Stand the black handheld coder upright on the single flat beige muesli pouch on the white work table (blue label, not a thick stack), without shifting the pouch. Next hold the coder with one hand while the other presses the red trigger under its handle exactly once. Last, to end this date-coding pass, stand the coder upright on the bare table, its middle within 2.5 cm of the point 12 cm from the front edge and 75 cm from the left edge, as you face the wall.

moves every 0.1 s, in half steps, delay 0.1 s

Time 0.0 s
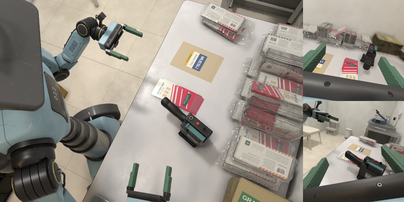C569 R481689263515507599590458489110e411727213 L463692376590507457457498410110e360736378

hold
L506502490503502503500
R500500500 L517508475506504509500
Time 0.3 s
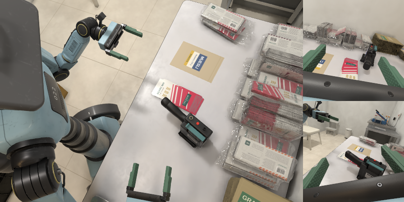C569 R481689263515507599590458489110e411727213 L463692376590507457457498410110e359736378

L529514456512508516500
L538518442515510521500
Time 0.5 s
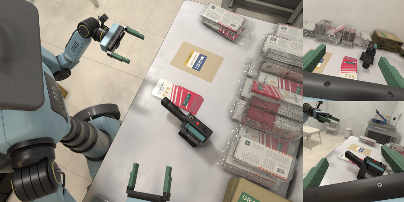C569 R481689263515508599590458489110e411727213 L465693372589512456455498410110e362736379

L542520434518512524500
L543520432518512524500
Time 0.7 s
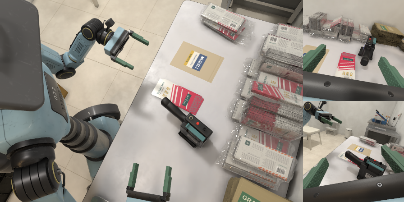C569 R481689263515508599590458489110e411727213 L471696364584525452451500413110e372735381

L543520432518512524500e590486489
L542520433519512526500e595486459
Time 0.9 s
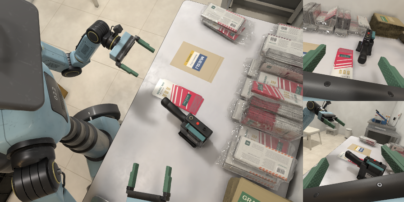C569 R481689263515508599590458489110e411727213 L476698356579536451447501415110e382733381

L542520433519512526500e593480443
L542520433520512524500e584474455
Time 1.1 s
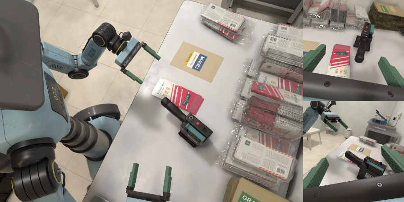C569 R481689263515508599590458489110e411727213 L480700349573547450443501418110e392731374

L542520434520514524500
L542520434518512524500
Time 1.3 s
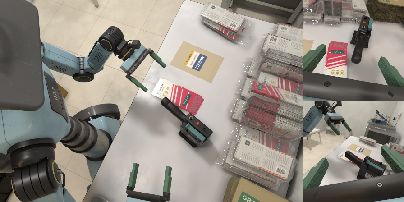C569 R481689263515508599590458489110e411727213 L485702342566557450439502421110e400728372

L542528436516512523500
L543540438515510521500
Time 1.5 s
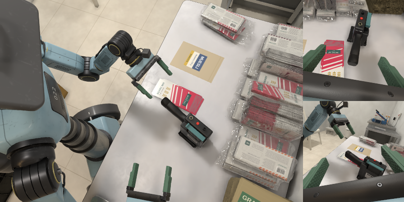C569 R481689263515508599590458489110e411727213 L490705335558565451435501424110e407724369

L537546450511506514500
L529548464506504507500
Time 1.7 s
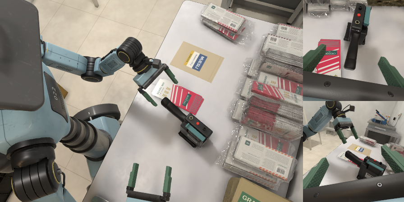C569 R481689263515508599590458489110e411727213 L494710329553571453433500426110e411722367

L519542477
L513532487
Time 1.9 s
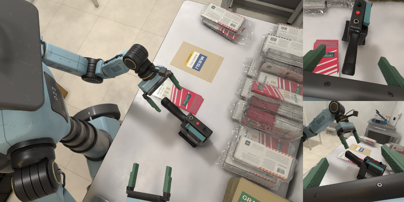C569 R481689263515508599590458489110e411727213 L496715326551572453432500426110e411722365

L507520494500500500500
hold
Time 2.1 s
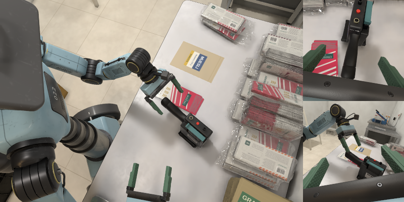C569 R481689263515507599590458489110e411727213 L497717326551572453432500426110e411722365

L500502500
hold
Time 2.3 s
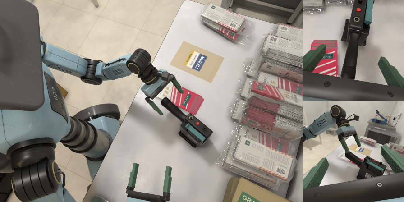C569 R481689263515507599590458489110e411727213 L497718326551572453432500426110e411722365

L500500500500500500460
L507510494500500500460
L517524484500500500460
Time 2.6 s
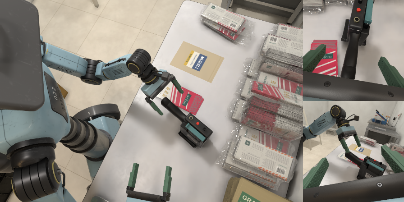C569 R481689263515508599590458489110e411727213 L497718325551572453432500426103e411722365

L526542471500500500468e502498491
L535552465
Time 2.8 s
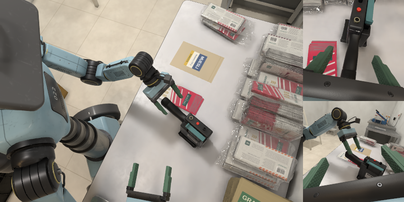C569 R481689263515508599590458489110e411727213 L500723322551572453432500427067e411722363

L534554469
L525546476
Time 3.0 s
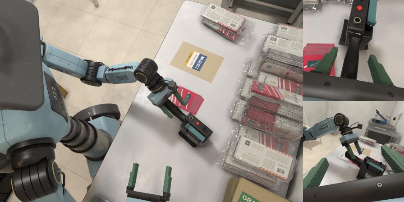C569 R481689263515508599590458489110e411727213 L504729319551572453432500426064e411721361

L513536485
L506524492
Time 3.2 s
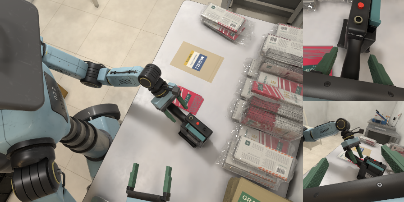C569 R481689263515508599590458489110e411727213 L506733317551572453432500426064e411722360

L502514500
hold
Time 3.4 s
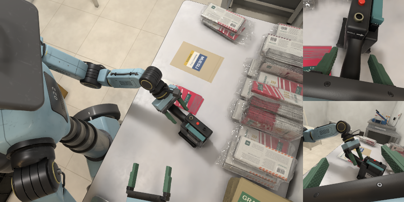C569 R481689263515508599590458489110e411727213 L506734317551572453432500426064e411722360

hold
hold
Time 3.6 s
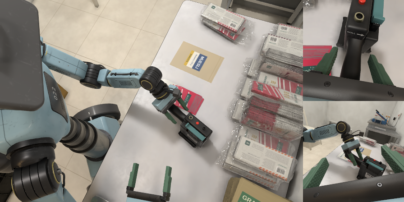C569 R481689263515508599590458489110e411727213 L506735317551572453432500426064e411722360

R511502512502500508485 L500502500500500500460
R520502524504500518500 L500504500500500500460
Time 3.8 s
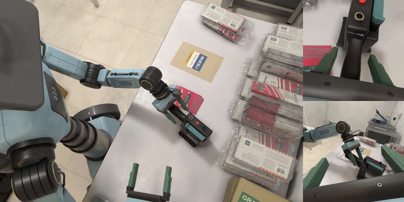C569 R481689263515507599590459489108e411727213 L506735317551572453432500426064e411722360

R534504537506498527500 L500504500500500500460
R539506544508498533500 L500500500500500500460
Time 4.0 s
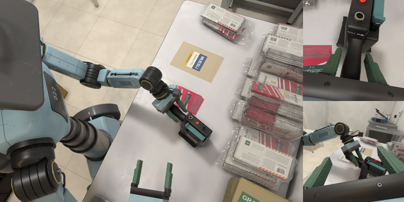C569 R483689267514507599594466489095e412727213 L506735317551572453432500426040e411722360

R543506549508498535500 L502488500500500498467
R543504549509498537500 L501474504
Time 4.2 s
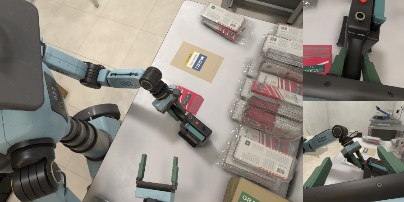C569 R489690273512505599598483489095e419727214 L506735317551573454432500426032e411722360

R543504549509498537500 L503454522498498499500
R543504549509498537500 L506446544498494499500
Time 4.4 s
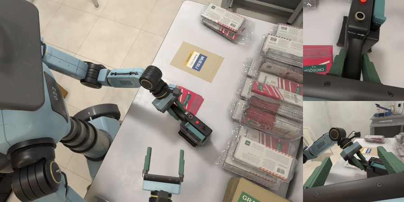C569 R492691277510504599599493490095e421727214 L506732318551573454432500426032e411721360

R543504549508498535500 L510452569497490497500e509494537
R543504549508500535500 L511468588497488497500
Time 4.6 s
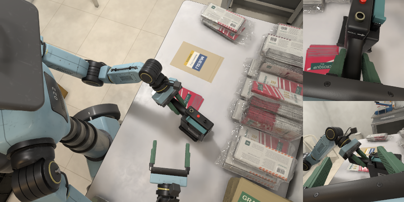C569 R498691284509502600599510491095e429726217 L507726326552573456435500424032e414720364

R545504551509500537500 L511484600497488497500
R545502551509498537500e545498534 L511494600498488499500
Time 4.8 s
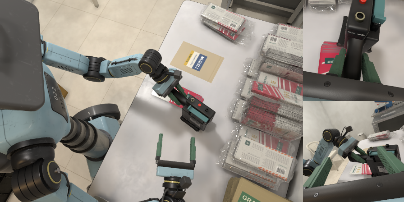C569 R503692290509500600597524492095e433726220 L508724336554573458439500421032e414720369

R547500550508498535500e546496538 L513498598498488499500
R545500553508498535500e544494537 L513498598497486497500
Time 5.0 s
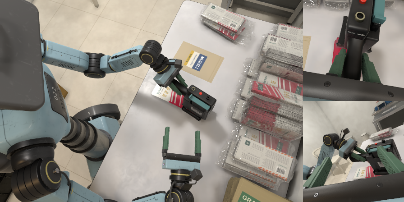C569 R507692294508499600594534493095e436726222 L509724344555573460441500419032e413720371

R547498552509498537500e544490537 L511498600497486495500
R547498552509498537500e544490539 L511498600499488496500
